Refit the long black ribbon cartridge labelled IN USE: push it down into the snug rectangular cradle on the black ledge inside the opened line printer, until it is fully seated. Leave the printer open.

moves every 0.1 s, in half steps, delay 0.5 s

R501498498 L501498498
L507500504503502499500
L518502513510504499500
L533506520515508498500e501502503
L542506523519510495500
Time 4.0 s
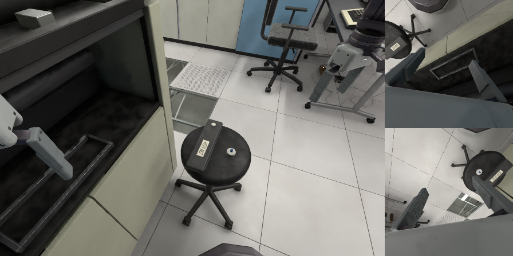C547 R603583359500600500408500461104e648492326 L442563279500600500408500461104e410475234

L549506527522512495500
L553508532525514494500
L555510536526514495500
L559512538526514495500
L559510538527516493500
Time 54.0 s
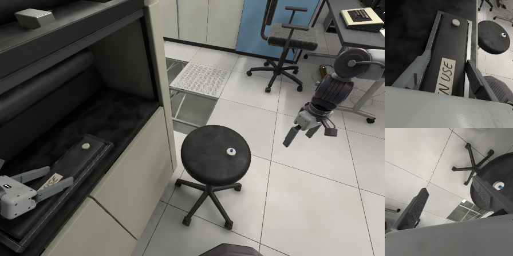C547 R604637359500600500408500461104e648546327 L408620314530561574593500463079e424565216

L503502499500500500525
hold
hold
hold
hold
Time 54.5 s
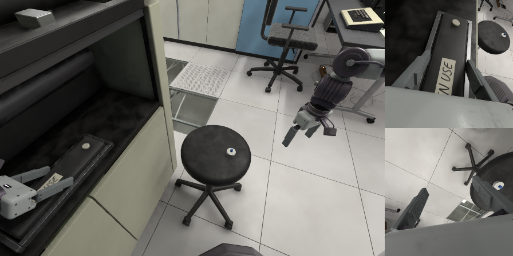C547 R604637359500600500408500461104e648546326 L408620314530561574593500463079e424565215

hold
hold
hold
hold
hold
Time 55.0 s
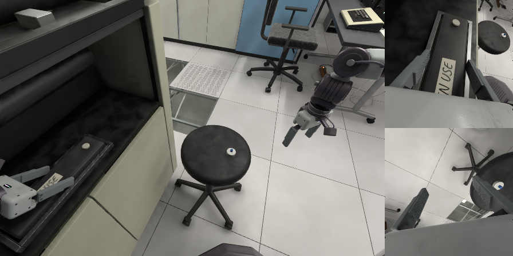C547 R604637359500600500408500461104e648546326 L408620314530561574593500463083e424565215

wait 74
L503492499
L501484498
L503476499
L504466498
L504460498
L505454499
L511452502
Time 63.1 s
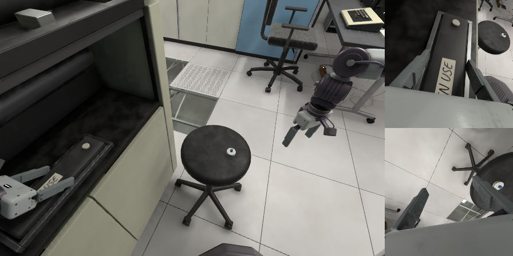C547 R604637359500600500408500461104e648546326 L408620314530561574593500463083e424565215

L520452505
L534450509
L552450515
L573448518
L575490511e523534500
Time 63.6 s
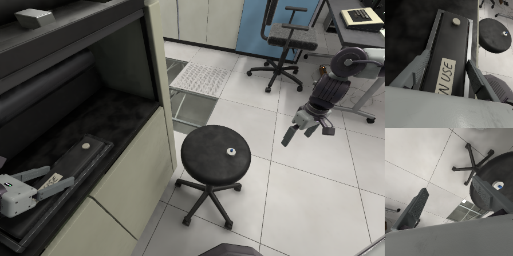C547 R603637360501600500408500461104e648546326 L408620314529563572593500463083e424565213

L566504519
L562508521
L566502519
L570496516
R507498497 L578494514
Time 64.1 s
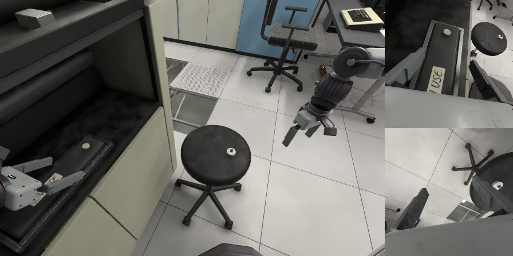C547 R605637358500600500408500461104e649545326 L418613316529561573592501462104e427568211

L578496514
R501498498 L575496519e527532517
L572498520e529532522
L573496518
L573494514
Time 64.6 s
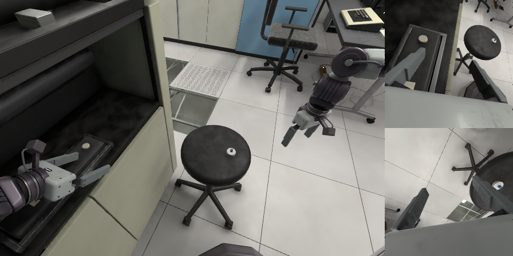C547 R603637359500600500408500461104e648546326 L434614322530561574593500463104e432575211

L574490512
L574488512
L573486511
L573486511
L567484510e526520530
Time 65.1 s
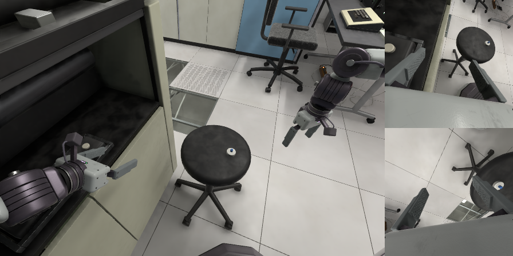C547 R604637359500600500408500461104e648546326 L452614326530561574593500463104e439582215

L562484509
L553484509
L544486508
L534488506
L524492503
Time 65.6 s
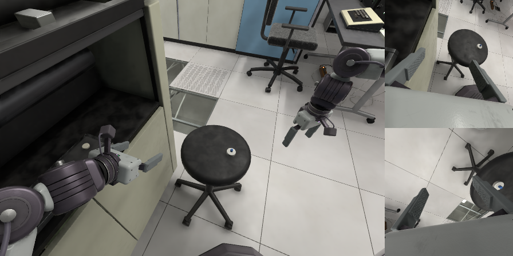C547 R604637359500600500408500461104e648546326 L470611330530561574593500463104e445586220

L512494500
hold
hold
hold
hold
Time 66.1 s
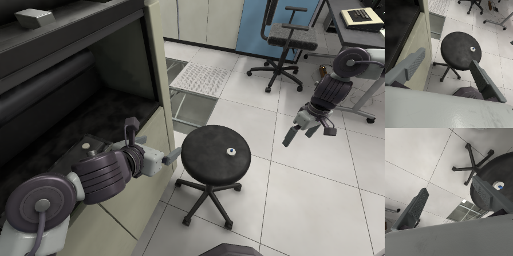C547 R604637359500600500408500461104e648546326 L481608332530561574593500463104e448589225

hold
hold
L497498498
hold
hold
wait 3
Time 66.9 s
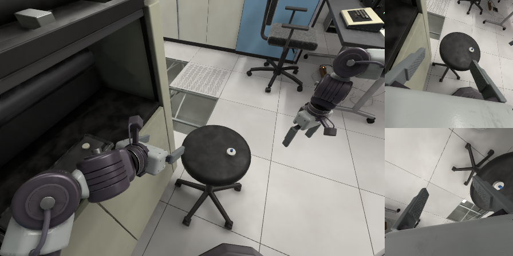C547 R604637359500600500408500461104e648546326 L482608332530561574593500463104e448589225

hold
hold
hold
hold
hold
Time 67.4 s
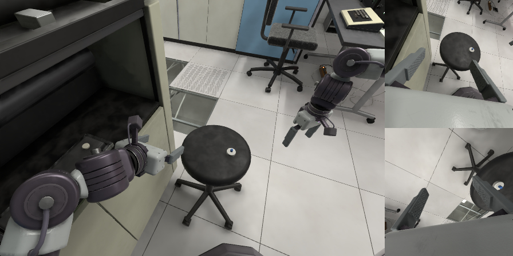C547 R604637359500600500408500461104e648546326 L482608332530561574593500463104e448589225

hold
hold
hold
hold
hold
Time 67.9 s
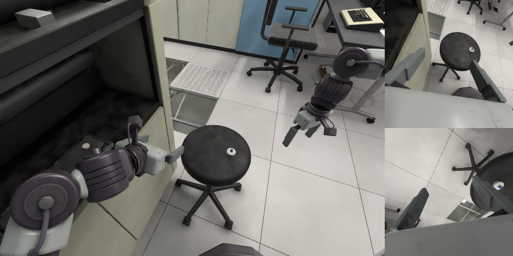C547 R604637359500600500408500461104e648546326 L482608332530561574593500463104e448589225

done
